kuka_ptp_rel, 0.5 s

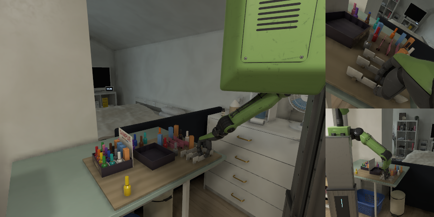R joints -44 50 95 -20 74, 250 -448 858, 5 10 -99, 89 -46 0, 14, tips 15 33 124, 24 62 125, 7 62 125, -10 40 65. Torso joints 887. Base. Camera 81 437 1310, 41 -88 -22, -91 -42 0

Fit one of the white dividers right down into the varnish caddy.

PTP_REL {A1 0.27, A2 -0.39, A3 -0.40, A4 0.21, A5 -0.43}
GRIP(0.3)
SET_thumb({thumb_x -0.2, thumb_y 4.5, thumb_z 0.4})
SET_index({index_x 0.0, index_y -8.6, index_z -0.1})
SET_middle({middle_x 0.0, middle_y -7.8, middle_z -0.5})
